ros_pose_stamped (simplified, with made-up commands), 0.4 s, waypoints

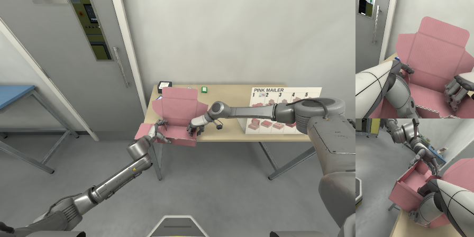R 601 -112 27, 0 1 -100, 9 100 1, 16, tips 17 39 132, 24 70 135, 7 70 135, -11 70 130. L 597 57 60, 33 -76 -55, -94 -29 -17, 104, tips 8 18 128, 26 -120 130, 15 -125 128, -14 -123 127. Base. Head 0 45. Camera 134 0 637, 71 0 -71, 0 -100 0
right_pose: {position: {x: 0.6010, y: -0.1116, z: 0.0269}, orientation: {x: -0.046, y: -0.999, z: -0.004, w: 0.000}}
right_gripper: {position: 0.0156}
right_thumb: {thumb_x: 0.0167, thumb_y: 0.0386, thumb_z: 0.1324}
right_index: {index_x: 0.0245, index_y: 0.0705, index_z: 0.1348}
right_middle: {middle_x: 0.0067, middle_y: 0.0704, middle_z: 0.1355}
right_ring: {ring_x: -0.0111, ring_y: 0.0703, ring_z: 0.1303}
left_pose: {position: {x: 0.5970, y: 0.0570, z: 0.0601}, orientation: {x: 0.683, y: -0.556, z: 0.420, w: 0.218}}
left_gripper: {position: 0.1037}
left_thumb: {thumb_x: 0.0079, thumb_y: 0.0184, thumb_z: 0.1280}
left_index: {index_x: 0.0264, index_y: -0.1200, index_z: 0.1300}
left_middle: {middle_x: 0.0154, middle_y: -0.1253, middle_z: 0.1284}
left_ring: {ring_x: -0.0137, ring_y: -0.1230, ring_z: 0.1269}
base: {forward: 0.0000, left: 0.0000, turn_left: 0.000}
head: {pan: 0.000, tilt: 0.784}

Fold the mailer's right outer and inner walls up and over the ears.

right_pose: {position: {x: 0.6017, y: -0.1141, z: 0.0307}, orientation: {x: -0.045, y: -0.990, z: -0.135, w: -0.008}}
right_gripper: {position: 0.0000}
right_thumb: {thumb_x: 0.0179, thumb_y: 0.0623, thumb_z: 0.1233}
right_index: {index_x: 0.0237, index_y: 0.0556, index_z: 0.1311}
right_middle: {middle_x: 0.0065, middle_y: 0.0594, middle_z: 0.1323}
right_ring: {ring_x: -0.0111, ring_y: 0.0680, ring_z: 0.1303}
left_pose: {position: {x: 0.5970, y: 0.0563, z: 0.0526}, orientation: {x: 0.688, y: -0.550, z: 0.411, w: 0.235}}
left_thumb: {thumb_x: 0.0069, thumb_y: 0.0181, thumb_z: 0.1280}
left_index: {index_x: 0.0244, index_y: -0.1209, index_z: 0.1295}
left_middle: {middle_x: 0.0063, middle_y: -0.1221, middle_z: 0.1299}
left_ring: {ring_x: -0.0116, ring_y: -0.1169, ring_z: 0.1292}
